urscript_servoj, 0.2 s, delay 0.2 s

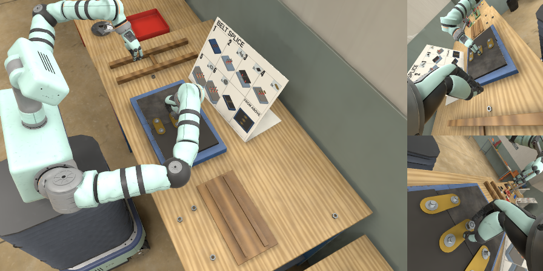R joints 94 39 -65 81 139 -85 -28, 519 14 911, 0 -1 -100, -35 94 -1, 19, tips 13 18 105, 13 62 106, 6 37 62. L joints 71 95 -40 112 144 -79 -6, 471 271 1004, -1 1 -100, -42 91 1, 0, tips 11 -40 102, 18 -37 104, 3 -41 105. Torso joints 158. Base. Camera 290 -717 1887, 25 50 -83, 90 -44 0
servoj([1.6408, 0.6819, -1.1299, 1.4206, 2.4214, -1.4802, -0.4855]) # right
rq_move(194) # right
set_thumb([0.013, 0.018, 0.105]) # right
set_index([0.013, 0.062, 0.106]) # right
set_middle([0.006, 0.037, 0.062]) # right
servoj([1.2458, 1.6635, -0.7048, 1.9542, 2.5132, -1.3785, -0.1058]) # left
rq_move(255) # left
set_thumb([0.011, -0.040, 0.102]) # left
set_index([0.018, -0.037, 0.104]) # left
set_middle([0.003, -0.041, 0.105]) # left
set_torso([0.158])
set_base([0.000, 0.000, 0.0000])

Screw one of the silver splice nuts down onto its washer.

servoj([1.6959, 0.5009, -1.1195, 1.1100, 2.7377, -1.9601, -0.8131]) # right
rq_move(195) # right
set_index([0.013, 0.062, 0.105]) # right
servoj([1.2468, 1.6635, -0.7047, 1.9560, 2.5131, -1.3782, -0.1037]) # left
set_thumb([0.014, -0.047, 0.099]) # left
set_index([0.017, -0.033, 0.102]) # left
set_middle([0.004, -0.037, 0.103]) # left
set_base([0.000, 0.000, 0.0001])
